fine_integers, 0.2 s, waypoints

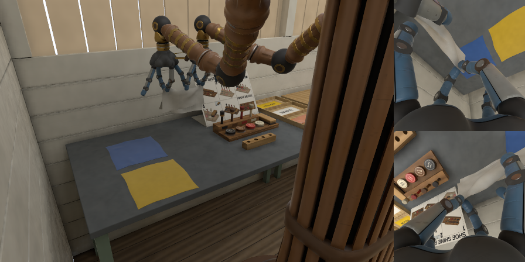R 741 -48 301, 0 0 -100, 96 27 0, 0, tips 0 3 177, 115 0 177, 0 21 176, -116 0 177. L 749 156 303, 0 0 -100, -99 -16 0, 0, tips 0 9 177, 115 0 177, 0 -10 177, -124 0 174. Base. Camera -375 646 640, 78 -46 -42, -51 -86 -1
74065,-4849,30142,-19013,-24984,-23,0,0,288,17714,11534,-25,17720,43,2098,17569,-11559,8,17713,74881,15614,30275,23934,-20338,10,0,0,928,17721,11544,-13,17688,-27,-1013,17657,-12400,5,17418,0,0,0

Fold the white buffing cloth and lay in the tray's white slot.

73979,-4878,31560,-19013,-24979,-21,40,0,767,17433,11563,-24,17707,33,1459,17261,-11625,8,17644,74816,15651,31647,23930,-20333,5,0,0,317,17372,11588,-12,17719,-35,-129,17106,-12948,5,17041,1,-7,0
